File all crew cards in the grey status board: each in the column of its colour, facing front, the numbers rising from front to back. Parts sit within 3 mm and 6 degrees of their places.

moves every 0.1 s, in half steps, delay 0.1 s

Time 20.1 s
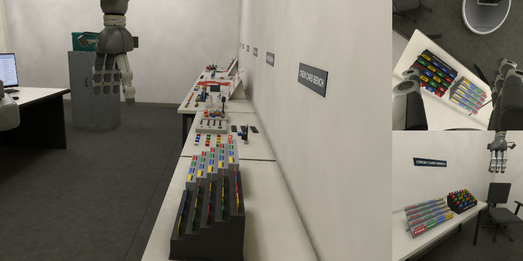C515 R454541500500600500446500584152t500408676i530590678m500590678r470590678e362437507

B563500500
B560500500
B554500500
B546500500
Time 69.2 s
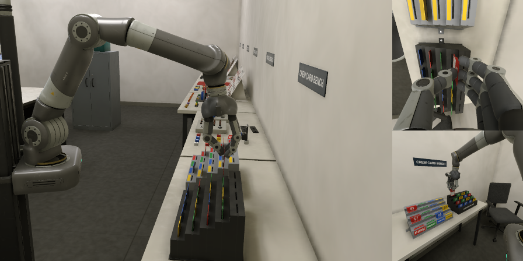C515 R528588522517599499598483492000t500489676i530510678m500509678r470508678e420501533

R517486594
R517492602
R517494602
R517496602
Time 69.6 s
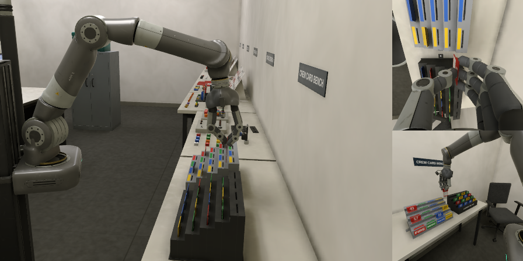C515 R532586544516599498598484492000t500489676i530510678m500509678r470508678e424502540

R520496602
R519496604
R519496604
R519496604
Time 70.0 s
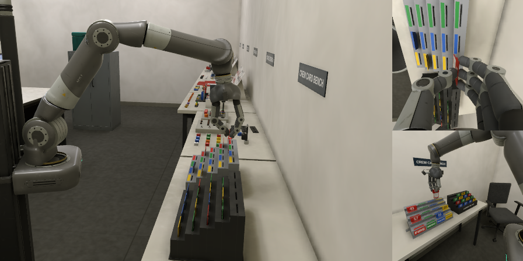C515 R536585567516599498598484492000t500489676i530510678m500509678r470508678e429505548

R520496602
R519496601
R517496602
R519500604
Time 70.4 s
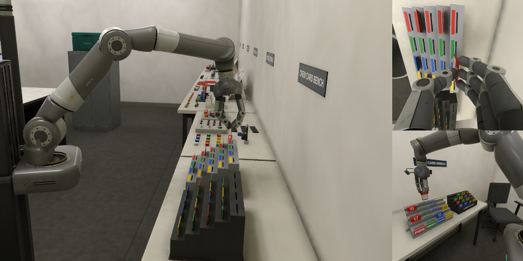C515 R541584590516599498598484492000t500489676i530510678m500509678r470508678e437512558

R517504599
R515510582
R511514564
R508518537
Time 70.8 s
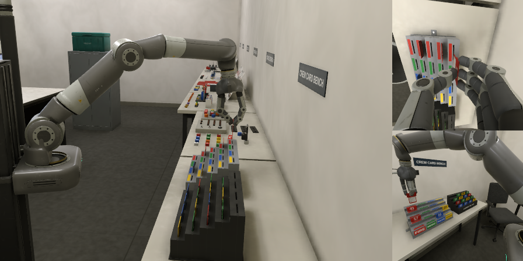C515 R544586609516599498598484492000t500489676i530510678m500509678r470508678e443522568

R504520513
R500512500
hold
hold
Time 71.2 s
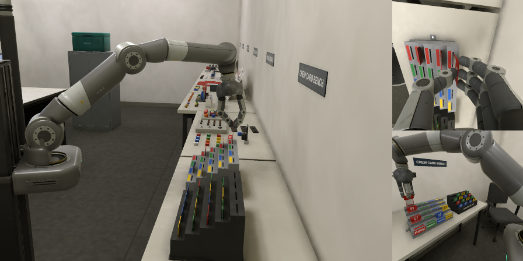C515 R544588611516599498598484492000t500489676i530510678m500509678r470508678e444522569

hold
R500510500501498499500
R500520500501496499500
R499524499500496497500e499494487
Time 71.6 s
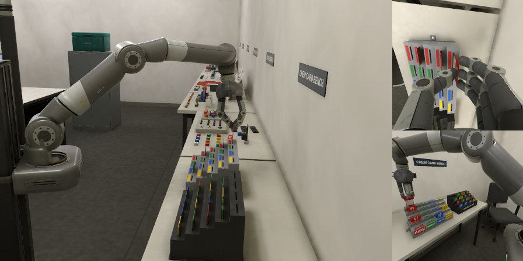C515 R544591611517599499598483494000t500489676i530510678m500509678r470508678e443522568

R499526499499500493500e493486487
R499530499499502484500
R496532501499500476500
R493528501498500472500
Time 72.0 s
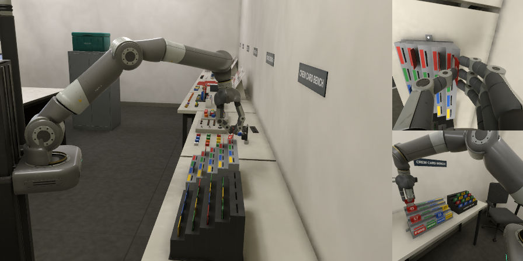C515 R544598611527596498596473494000t500489676i530510678m500509678r470508678e439516566

R494526500498502472500
R497522500499502476500
R497518500499500482500
R497510500499500490500
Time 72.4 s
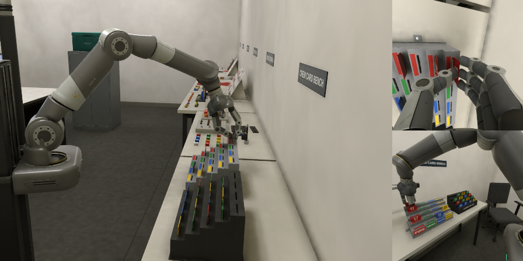C515 R543602611544590497590456494000t500489676i530510678m500509678r470509678e431510566

R500502500t500511495i500494497
hold
hold
Rt500509497i500495498m500495498r500495498
R500498500t500503499i500498499m500498499r500498499
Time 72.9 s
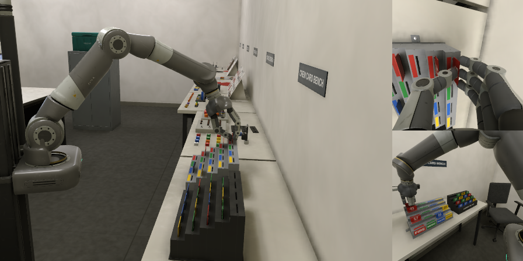C515 R543603611545589497589455494000t500488676i530510678m500509678r470509678e431510566

R500496500t500499500i500501500m500501500r500501500
R500494500t500498500i500502500m500502500r500502500
R500488500t500497500i500503500m500503500r500503500
R500480497t500496500i500504500m500504500r500504500
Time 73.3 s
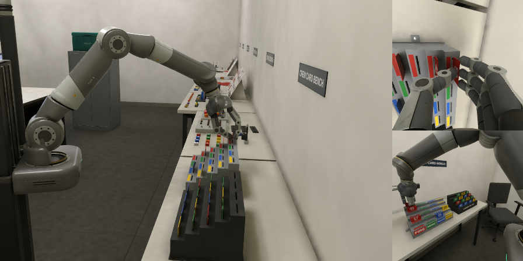C515 R543601611545589497589455494002t500486676i530512678m500512679r470511679e431509566

R498470486t500494500i500505500m500505500r500506500
R494464467t500496500i500503500r500504500
R490468438
R487480413m500501499r500501499
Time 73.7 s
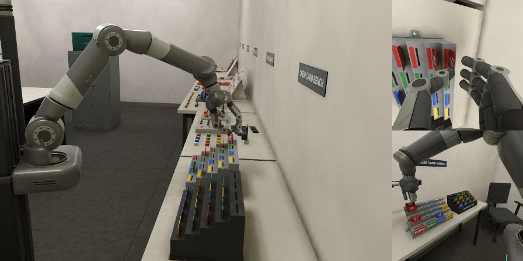C515 R542594603545589497589455494011t500482676i530516678m500516679r470516679e426505562

R486490401
R484498396
R483500395
R483502395
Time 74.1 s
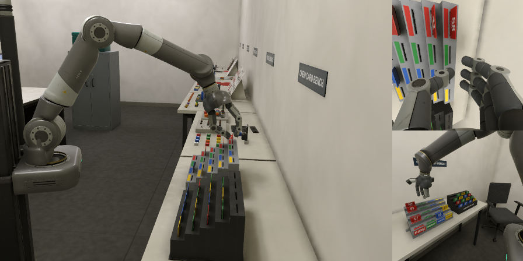C515 R539593581546589497589454494012t500481676i530516678m500517678r470517678e419499552

R481502396
R484502396500502500500
R484500396
R483502395
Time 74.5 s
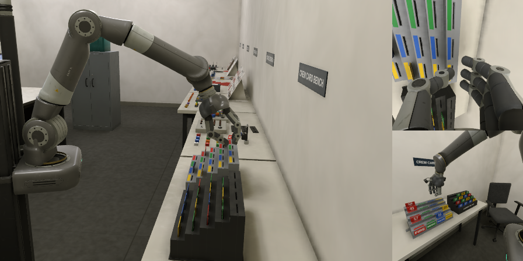C515 R535594557546589497589454493012t500481676i530516678m500517678r470517678e413496544

R483502395
R484502396
R483500398
R481502396
